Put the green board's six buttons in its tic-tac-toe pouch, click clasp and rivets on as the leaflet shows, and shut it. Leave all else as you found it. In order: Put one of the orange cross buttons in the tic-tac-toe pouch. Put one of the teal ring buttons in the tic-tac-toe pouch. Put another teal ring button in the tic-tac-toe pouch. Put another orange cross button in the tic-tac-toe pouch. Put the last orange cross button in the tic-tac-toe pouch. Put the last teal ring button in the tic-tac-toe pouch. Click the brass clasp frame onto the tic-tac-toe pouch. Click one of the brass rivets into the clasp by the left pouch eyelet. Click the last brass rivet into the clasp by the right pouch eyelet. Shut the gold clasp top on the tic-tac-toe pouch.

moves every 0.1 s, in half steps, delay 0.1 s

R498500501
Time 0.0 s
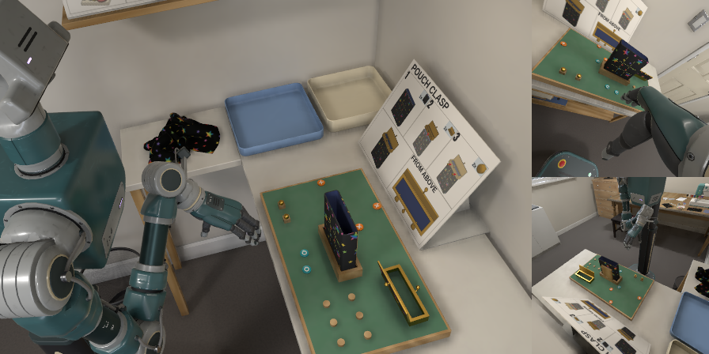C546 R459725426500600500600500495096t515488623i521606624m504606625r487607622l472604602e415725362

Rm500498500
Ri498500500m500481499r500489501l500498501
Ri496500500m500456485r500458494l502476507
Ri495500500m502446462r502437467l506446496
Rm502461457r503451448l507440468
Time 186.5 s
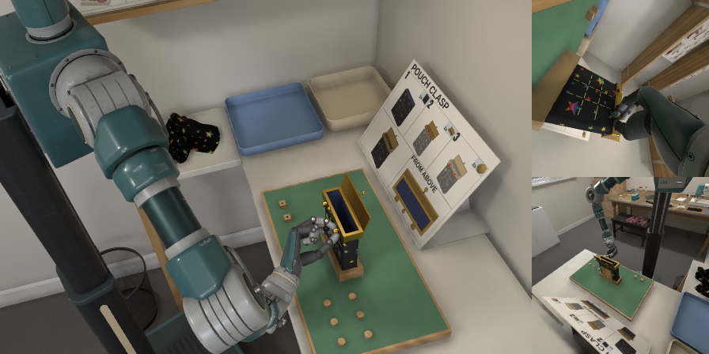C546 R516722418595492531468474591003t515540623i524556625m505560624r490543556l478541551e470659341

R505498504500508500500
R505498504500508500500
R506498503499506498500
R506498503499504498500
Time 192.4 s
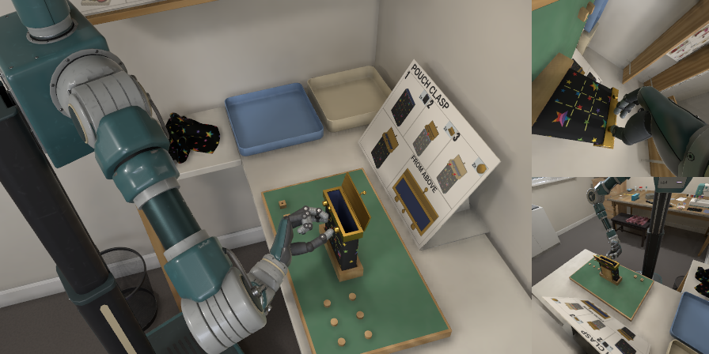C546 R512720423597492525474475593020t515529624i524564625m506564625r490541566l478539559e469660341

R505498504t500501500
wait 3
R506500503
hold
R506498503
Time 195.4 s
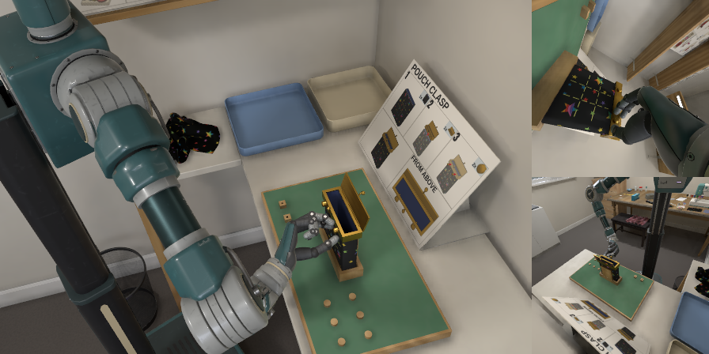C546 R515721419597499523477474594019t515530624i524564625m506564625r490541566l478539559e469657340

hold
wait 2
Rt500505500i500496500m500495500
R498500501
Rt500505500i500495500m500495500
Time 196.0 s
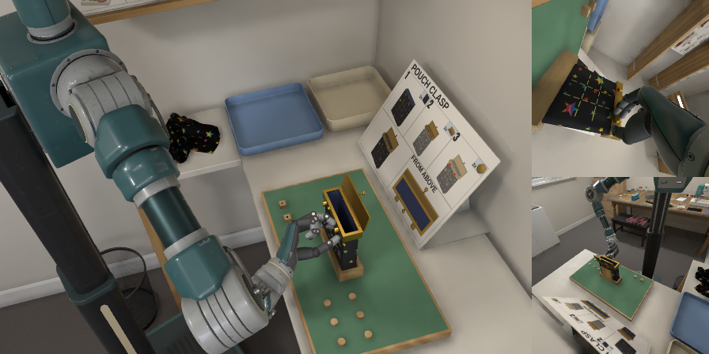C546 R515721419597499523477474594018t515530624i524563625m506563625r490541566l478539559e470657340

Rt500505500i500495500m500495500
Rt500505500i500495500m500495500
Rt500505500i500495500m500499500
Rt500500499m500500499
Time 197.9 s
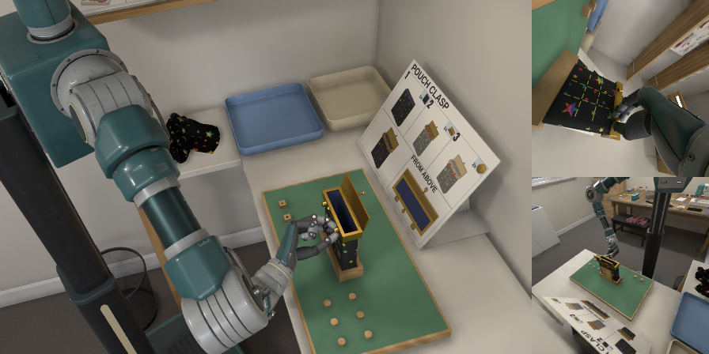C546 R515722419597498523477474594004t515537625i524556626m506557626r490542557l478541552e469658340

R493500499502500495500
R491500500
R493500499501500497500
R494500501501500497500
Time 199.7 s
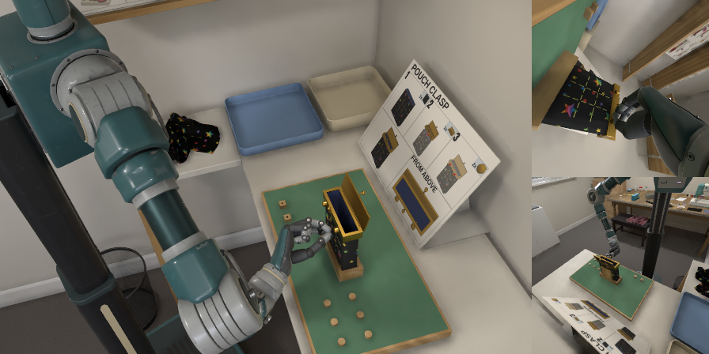C546 R512722418597490523475474593000t515543622i523553624m506553624r490542557l478541552e467661341

Rt500496502i501501501m500500501r500498509l501498508
Rt500499502i501498501m500498501
Ri500497501
Rt500501500i499499500m500499500l500500501
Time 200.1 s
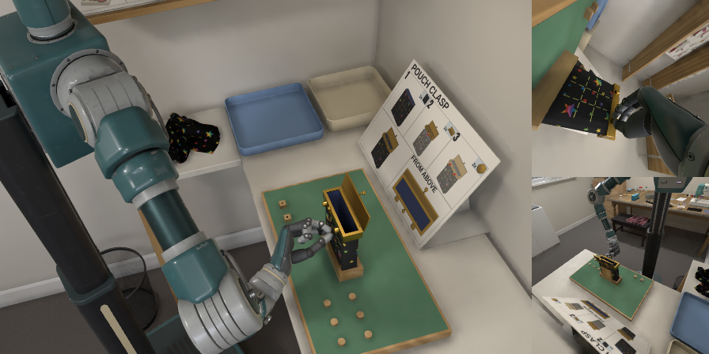C546 R512722418597490523475474593000t515541624i524553626m506552625r490541565l479539559e467661341

Rt501514495i498493497m500493497r500500499l500500499
Rt503529486i496486493m499486492r500500497l500500497
Rt504531484i496485493m498485492l501500497
Rt503525487i497487494m499488493r500500498
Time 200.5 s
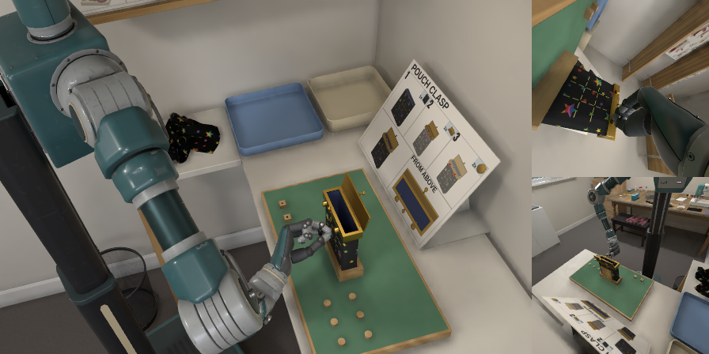C546 R512722418597490523475474593000t514545623i522551625m505549624r490541563l479539558e467661341

R498498501499498503500t503516492i501491496m500494496r499500500l501500500
R496494500497496504500t501501498i504498499m499503500r500500502l500500502
R495490498497492506500t500492501i503505501m500508502r500500502
R494488497497488511500t499491501i502506501r500500502
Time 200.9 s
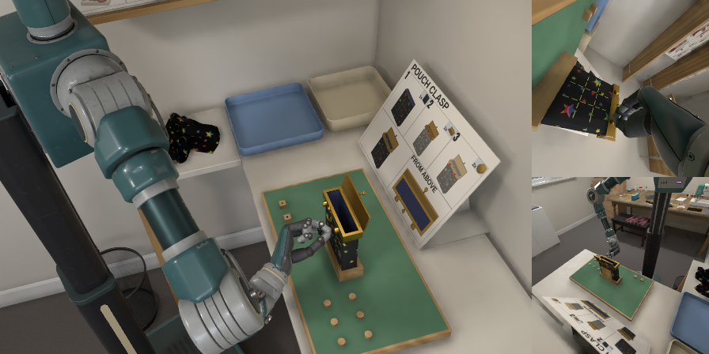C546 R512721418596492525474474593000t515544623i523553625m505551624r490540564l479539558e468660340

R494484494496484514500m500505501r500500502l500500501
R493482492495482516500t500497500i501501500l500500501
R491478492495480519500
R491474492493476520500i500499500
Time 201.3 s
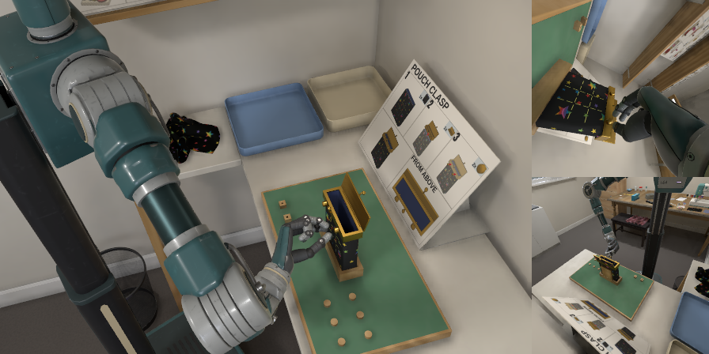C546 R511719417593503536466474590006t514536624i525558626m505557626r490540566l479539559e471652337

R495472491491474521500t500501501m501499500
R502472495488474520500
R504472495488474520500i499499500
R507470496488474520500t501501500i499499499
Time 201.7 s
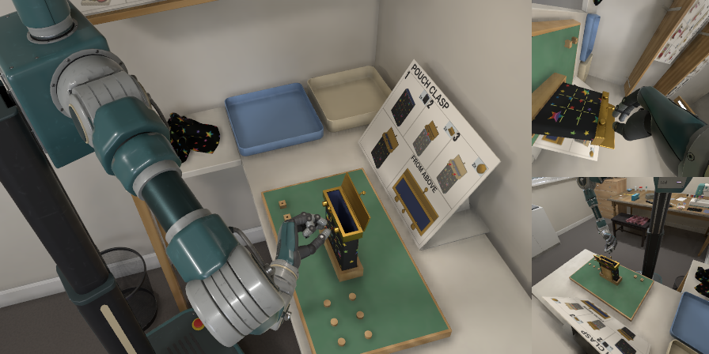C546 R510714416584519551455474585005t514537624i524557626m506556626r490540566l479539560e476638334

R507470496487474521500
R508470498486474520500
R509470500484476521500
R512470500483478519500
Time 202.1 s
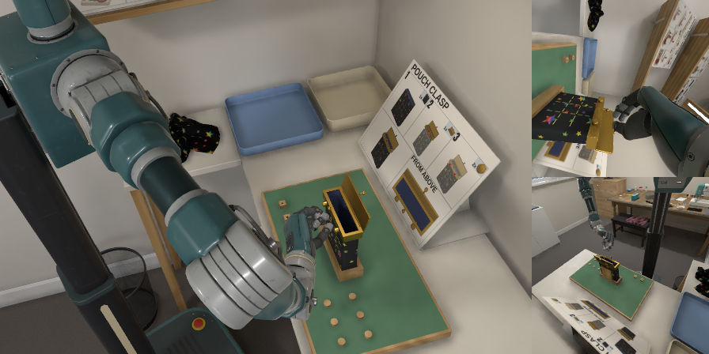C546 R511709416570536562444474578003t515538624i523556625m506556626r490540566l479539560e479624333

R517470502480478518500
R520470503479478519500
R522470506478480517500
R522474506476482518500
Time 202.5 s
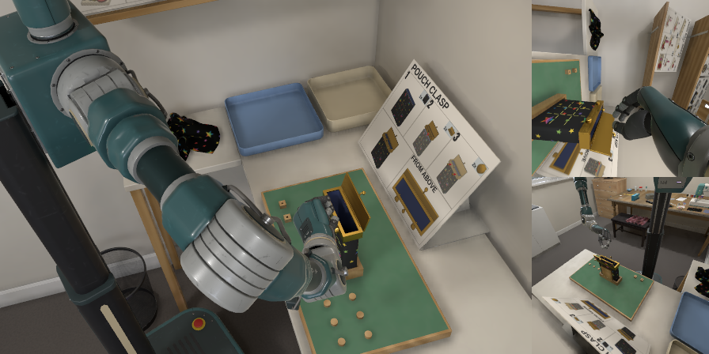C546 R515704416554553565435477573003t515538624i523556625m506556626r490540566l479539560e479614332

R523476508474484519500
R526478509474486519500
R527482512471490518500
R527486512470492517500
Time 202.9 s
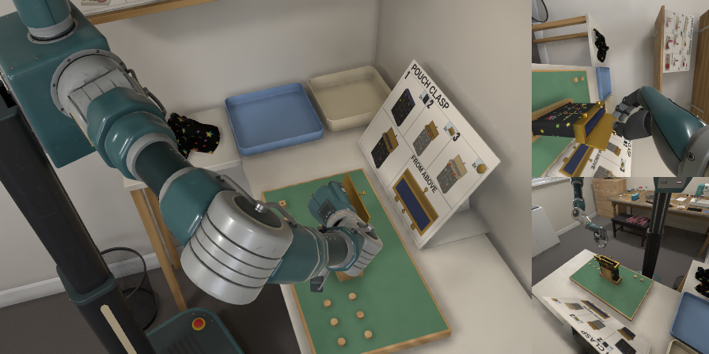C546 R520700417540570560430481569003t515538624i523556625m506556626r490540566l479539560e480611333

R529486511470492517500
R529486511470492517500
R531486510469494518500
R532490512469496518500
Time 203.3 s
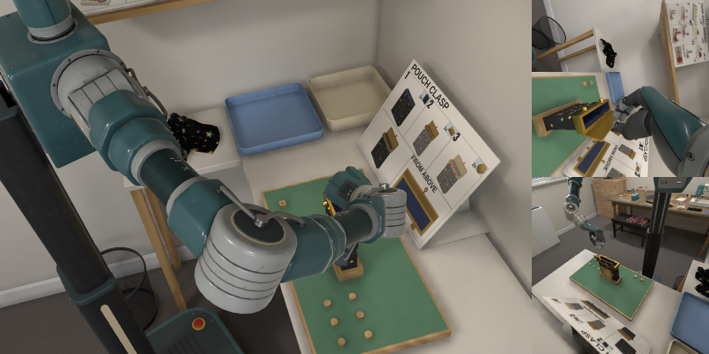C546 R526698419527585546428486568003t515538624i523556625m506556626r490540566l479539560e481618334

R533494514469498518500
R533498514469500518500
R534500515469502518500
R532502516469504518500
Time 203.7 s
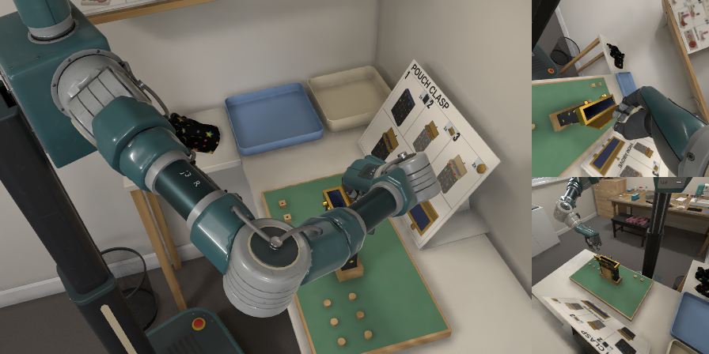C546 R533697421515595527429492569003t515538624i523556625m506556626r490540566l479539560e485633340

R532502516469504518500
R530504513470502517500
R525514511476502514500
R516526507482502508500
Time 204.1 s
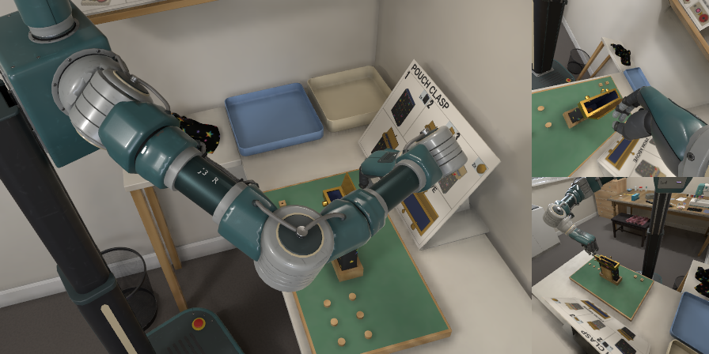C546 R540698423503600507431497572003t515538624i523556625m506556626r490540566l479539560e494642353

R505536502489500504500
R500540500
R496538500500500500500
R497530502
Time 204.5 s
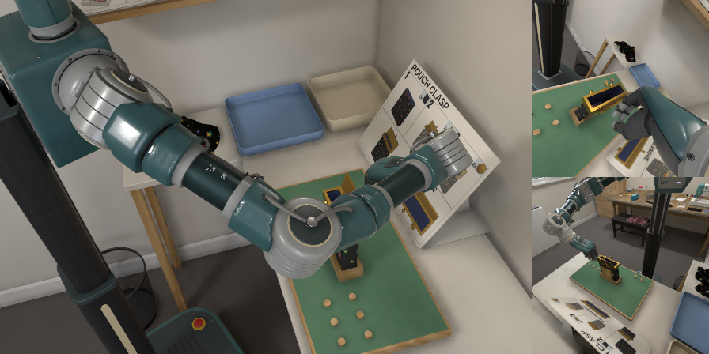C546 R541706423500600500431500572003t515538624i523556625m506556626r490540566l479539560e497646360

R498518501
R497510502
hold
hold
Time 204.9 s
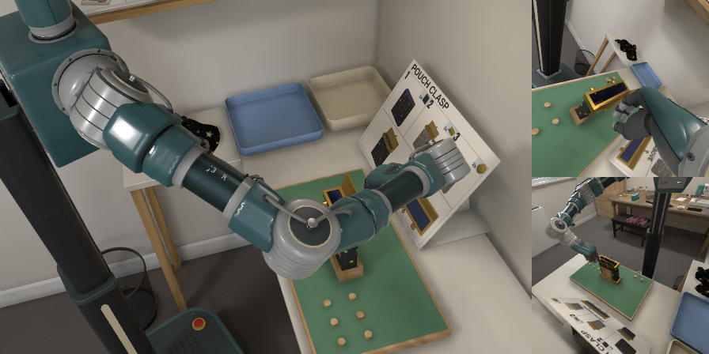C546 R541710423500600500431500572003t515538624i523556625m506556626r490540566l479539560e497648361

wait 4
R496498500
hold
hold
Rt500499500i500501500
R497494502500496500500t500494500i500507500m500506500
R497488502500490500500t500488500i500512500m500512500
R496484505500482500500
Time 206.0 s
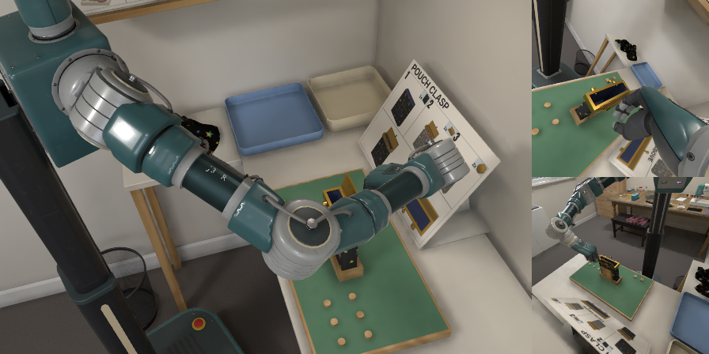C546 R541710423500600500430500572007t515536624i523558625m506558625r490540566l479539560e497648361

R496480505500478500500
R494476506500472500500
R494472506499468498500
R492474507500466500500
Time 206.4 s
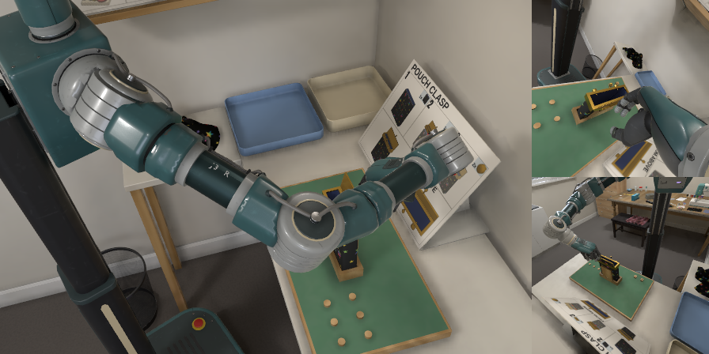C546 R541706424500600500421499561027t515526624i524568625m506568625r490540566l479539560e499647364

R491478505500466500500
R489486501500466500500
R486490499500466500500
R485492497500466500500
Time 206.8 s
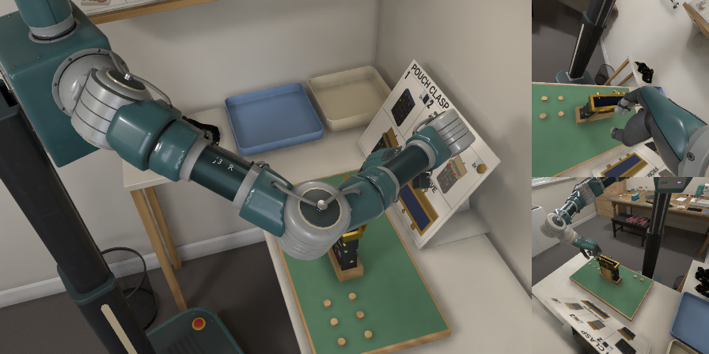C546 R540702425500600501408500540027t515526624i524568625m506568626r490540566l479539560e501646369

R485492497500466500500e511490515
R486494499499466498500e514482513
R486494499497466499500e513478511
R485496497498468501500e512478509
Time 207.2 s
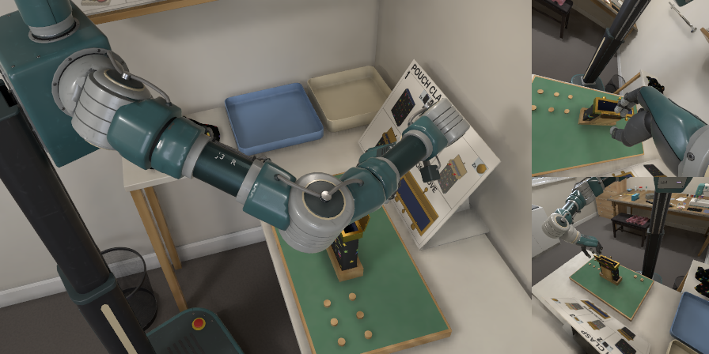C546 R537701424500600501401500517027t515526624i524568625m506568626r490540566l479539560e503644371

R485498497500468500500e508482507
R482502496500466500500e508482507
R480504497500466500500e508482507
R482510496500472500500e507484505
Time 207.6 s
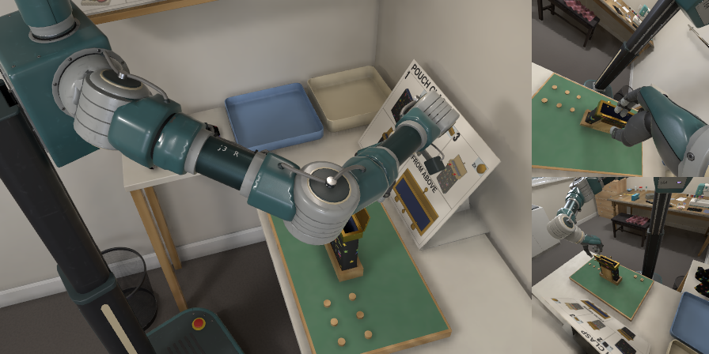C546 R535701424500600500400500493027t515526624i524568625m506568626r490540566l479539560e505640372

R485514497500478500500e506492506
R487522498500486500500
R491526500
R494524501
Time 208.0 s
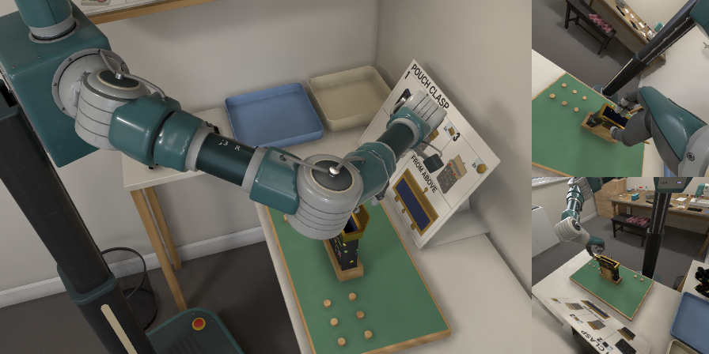C546 R532704423500600500403500477027t515526624i524568625m506568626r490540566l479539560e506638372

R496520500
R497514499
R497510499
hold
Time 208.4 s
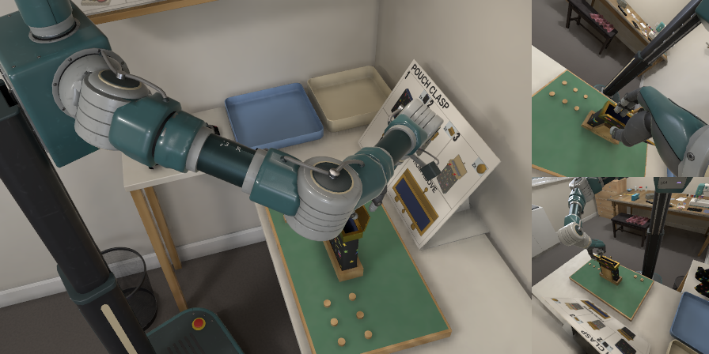C546 R532708423500600500403500477027t515526624i524568625m506568626r490540566l479539560e505640373

hold
hold
R496498500t500503500i500498500m500497500
Rt500506500i500496500m500494500
R495498498
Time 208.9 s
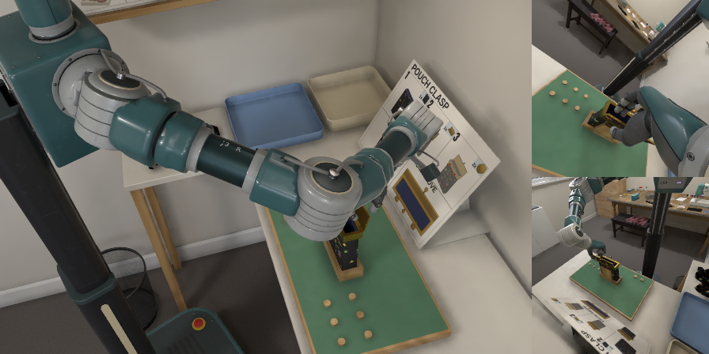C546 R532709423500600500403500477026t515526624i524568625m506568626r490540566l479539560e505640373

R493498499t500505500i500496500m500494500
Rt500504500i500496500m500494500
R496500500t500504500i500496500m500494500
R496500500t500504500i500496500m500494500
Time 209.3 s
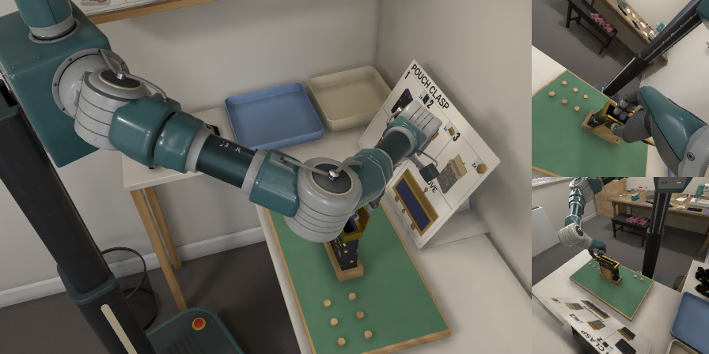C546 R531709423500600500403500477013t515533624i524562625m506560626r490540566l479539560e505640373

R495500498t500505500i500496500m500494500
R493498499t500505500i500496500m500494499
R493498499t499500500i500496500m500499499
R493500499i500496500
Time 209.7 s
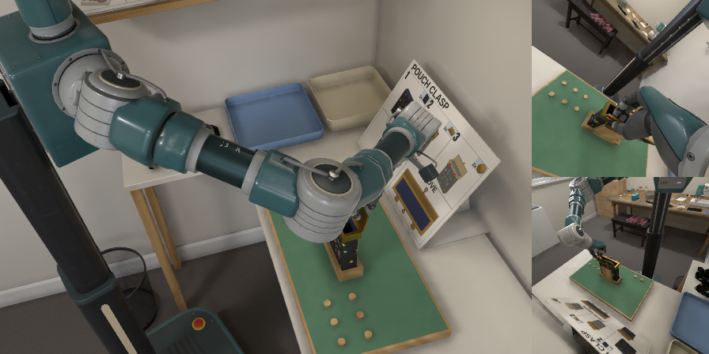C546 R531709423500600500403500477004t515536625i524557625m507553626r490540566l479539560e505640372

Rt500500499i500495500
R496498500t500503499
Rt501508498i499499499m500497499r500500499
Rt501513496i499498498m499495498r500500497l500500498
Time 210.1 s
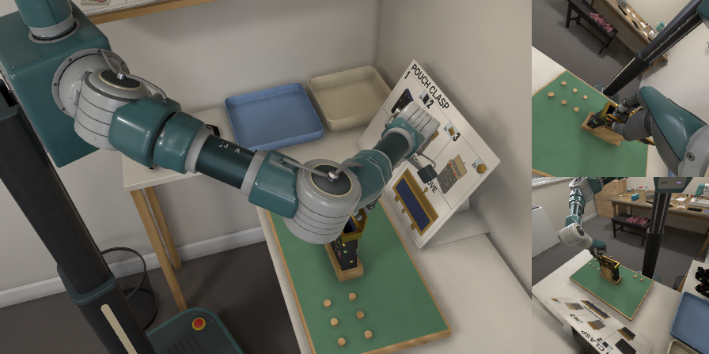C546 R530709422500600500403500477002t515535625i524553626m506553625r490540566l479539560e505640372

Rt501515495i499496497m499494497l501500497
Rt501513496i499495498m499493497r500500497
Rt501512496r500500497l501501497
Rt501511496r500500497
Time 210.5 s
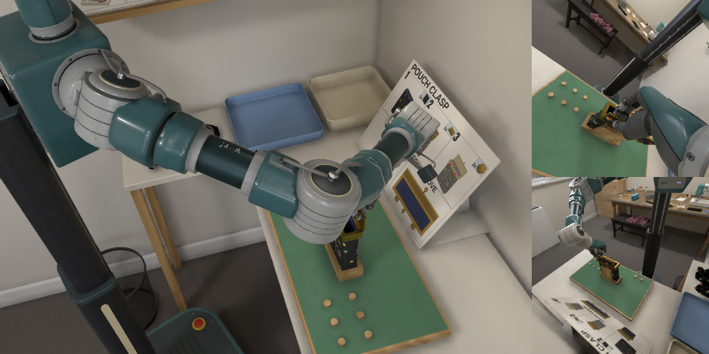C546 R530709422500600500403500477000t515539624i524554625m506553625r490540563l479539557e505640372

Rr500500497l500500498
Rm500493496r500500497l500500498
R496496500
Rr500501498l500501498
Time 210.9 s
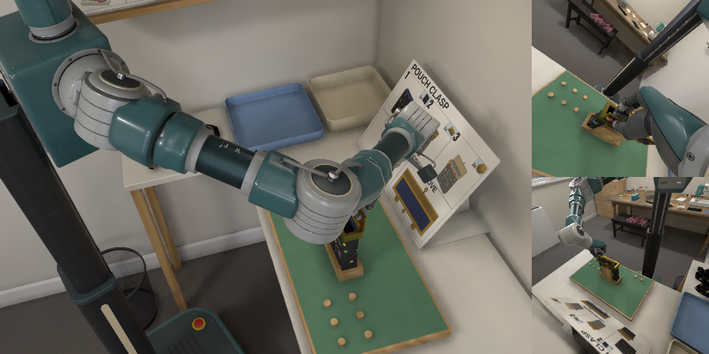C546 R530709422500600500403500477000t515539624i523553625m506553625r490540559l479539554e505640372

R497494502
R498494501
R498492501r499501499l500501499
hold
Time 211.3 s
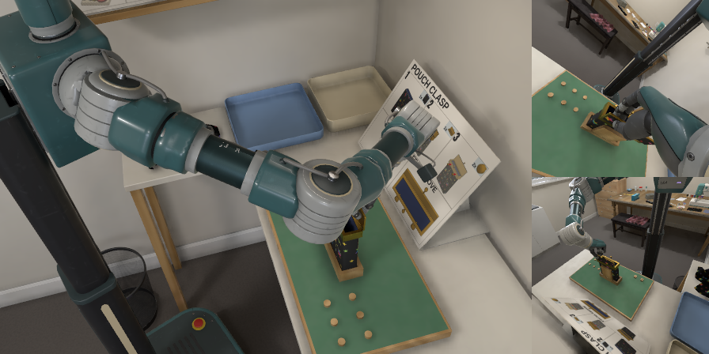C546 R530708423500600500403500477000t515539624i523553625m507553625r490541557l479540552e505640372

hold
Rr500501499
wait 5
R496500500
hold
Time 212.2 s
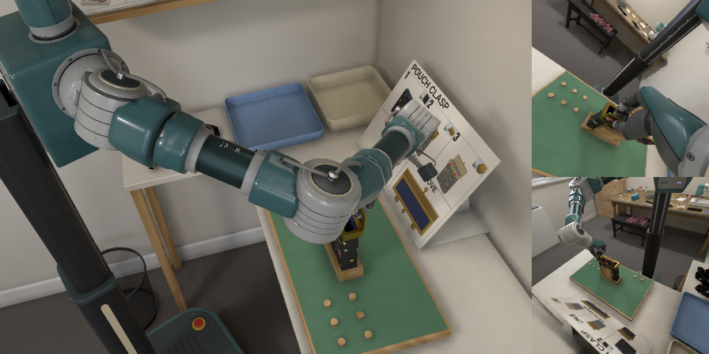C546 R530708423500600500403500477000t515539624i523553625m507553625r490543556l478541551e505640372

R497502502
hold
R496502500
hold
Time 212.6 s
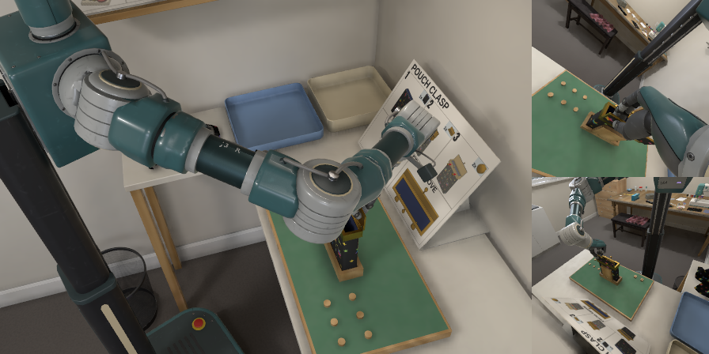C546 R530709423500600500403500477000t515539624i523553625m507553625r490543556l478541551e505640372

hold
hold
R496498500t501508497i499497498m499494497
R494498501t500503499i500499499m500498499
R491496500t500499500i500501500m500501500
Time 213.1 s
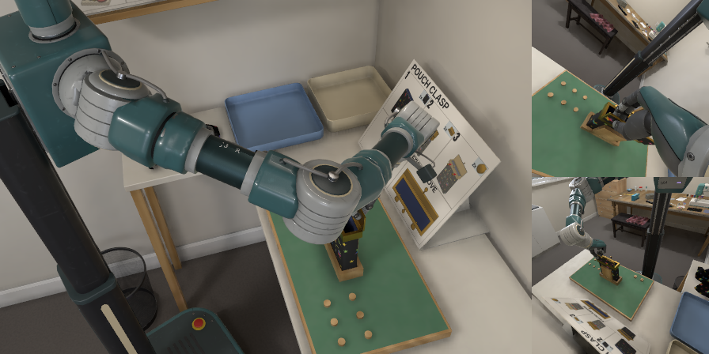C546 R530709422500600500403500477000t515538624i523553624m507553625r490543556l478541551e505640372

R490496499t500499500i500502501m500502500
Rt500499500m500502500
R493498499t500498500i500502500m500502500
R493498499t500495500i500505500m500507500r500499501l500499501
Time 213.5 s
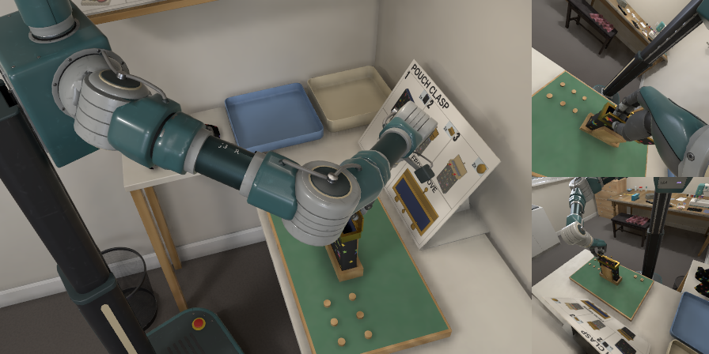C546 R529709422500600500403500477004t515536624i523555625m507555625r490543556l478541551e505640371

R492496498t500489500i500511500m500512500r500497503l500499504
R493496499i500511500m500511500r500498506l500499503
R493496499l501499506
R490496499r500500503
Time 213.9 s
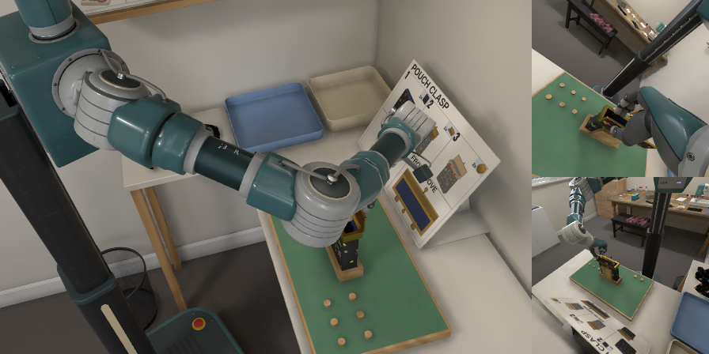C546 R528708422500600500403500477025t515526624i523566625m507567625r490540561l478540555e504640370

R487494498r500500502l501499504
R483494498r500500502
R483494498r500500502l500500501
R480496497r500500502
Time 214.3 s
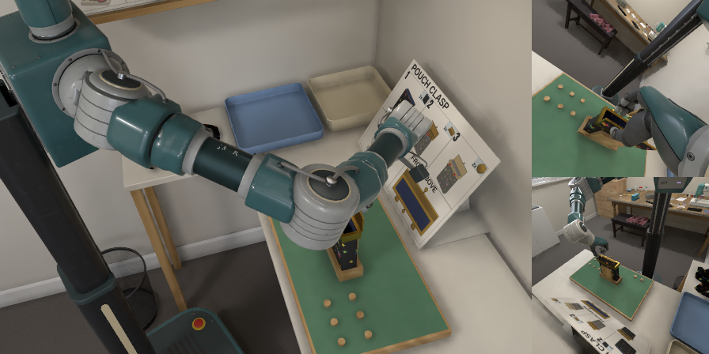C546 R526708422500600500403500477028t515525624i523568625m507568625r490540564l479539559e504639369

R480498497
R479500496
R481502495
R479504496
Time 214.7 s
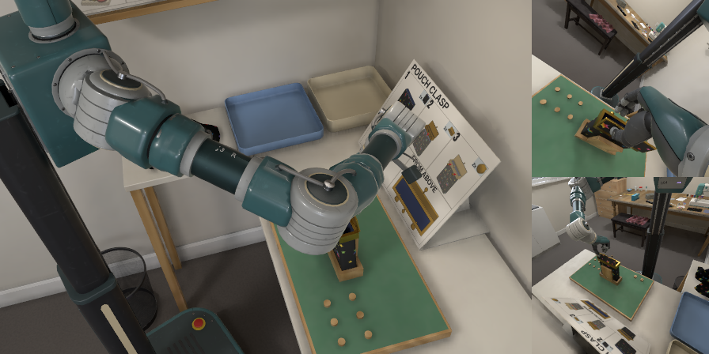C546 R523707421500600500403500477028t515525624i523568625m507568625r490540565l479539560e503639367

R480504497
R482504496
R485506497
R487508498
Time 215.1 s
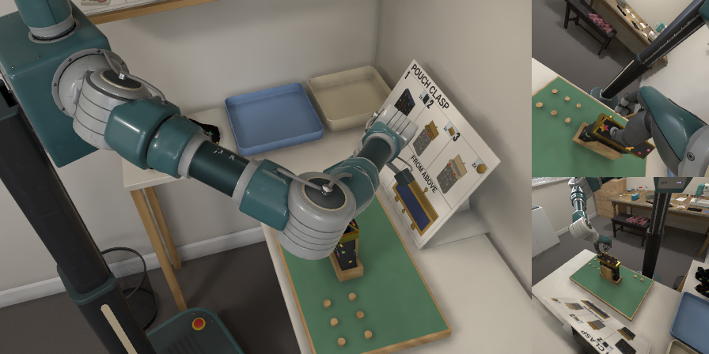C546 R520709420500600500403500477028t515525624i523568625m507568625r490540565l479539560e502639365

R487508498
R487506498
R489504497
R493502499
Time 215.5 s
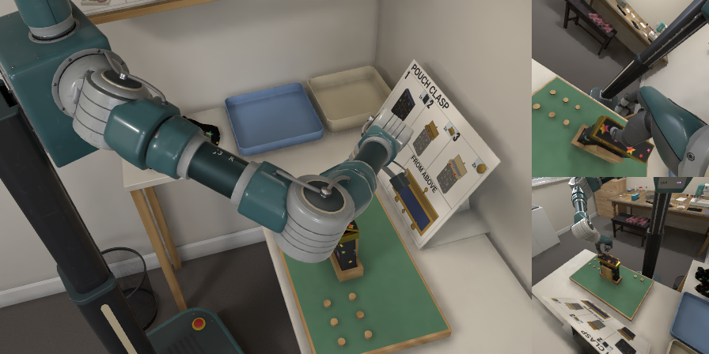C546 R518710419500600500403500477028t515525624i523568625m507568625r490540565l479539560e501639364

hold
hold
hold
hold
R498500501
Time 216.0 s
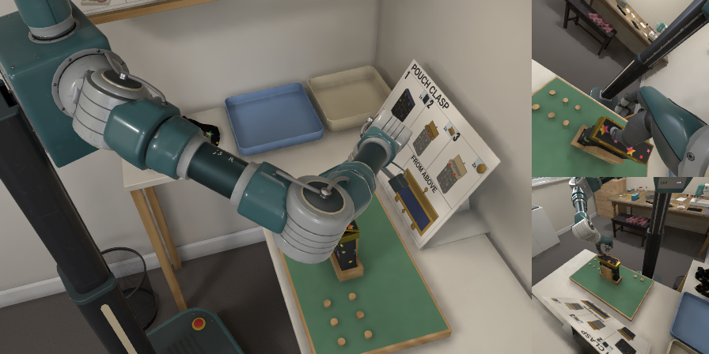C546 R517711419500600500403500477028t515525624i523568625m507568625r490540565l479539560e501639363

R501500502
R501502502
R501504502
R498506501
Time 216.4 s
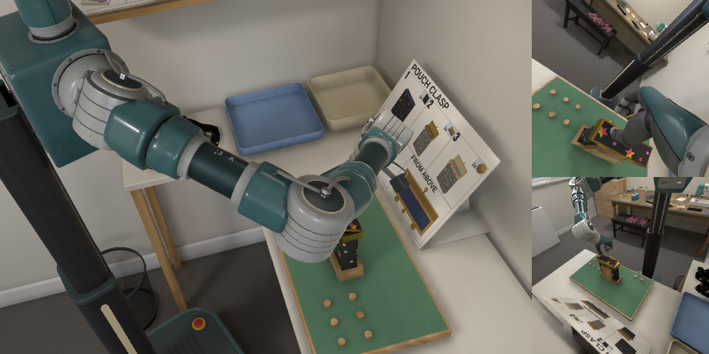C546 R518711420500600500403500477028t515525624i523568625m507568625r490540565l479539560e501640364

hold
R497504499
R497506499
hold
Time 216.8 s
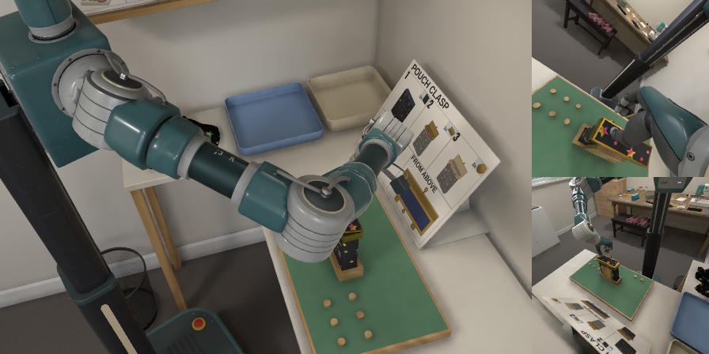C546 R518712420500600500403500477028t515525624i523568625m507568625r490540565l479539560e501640364

R497504502
R497504502
hold
R497502499
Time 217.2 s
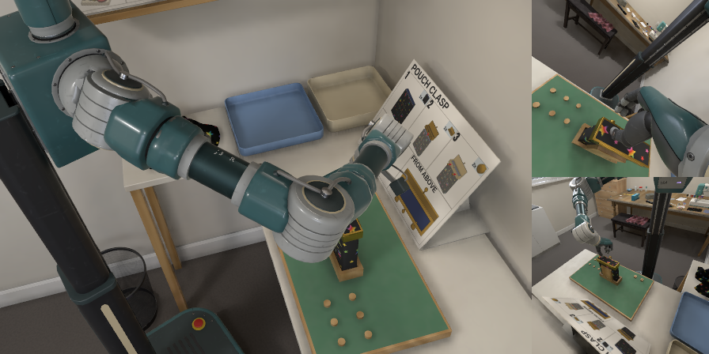C546 R518713420500600500403500477028t515525624i523568625m507568625r490540565l479539560e501641365

R497502499
R497502499
R497504499
hold
R497506499t501501500
hold
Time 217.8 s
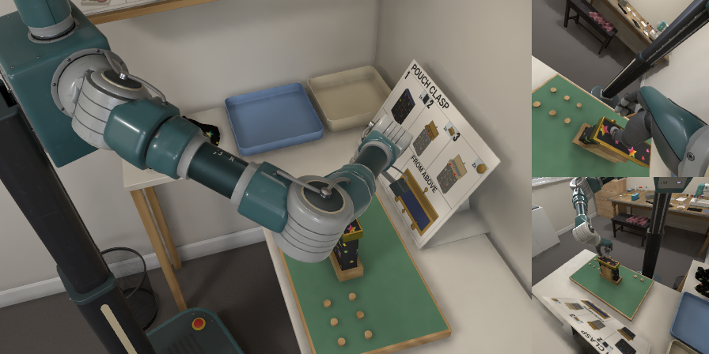C546 R518714420500600500403500477027t515526624i523568625m507568625r490540565l479539560e501641365

hold
Rt501500501
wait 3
R496508500t501499500
hold
R495510498
hold
R495512498
Rt500499501
hold
Rt500498501
hold
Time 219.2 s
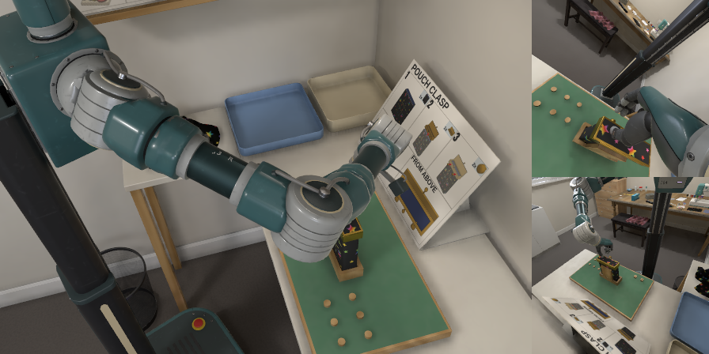C546 R518714420501600501403501477027t515526624i523568625m507568625r490540565l479539560e501641365

hold
R496510497
R497508499
R496502500
R495496498
R495490498t500497500
R496480500
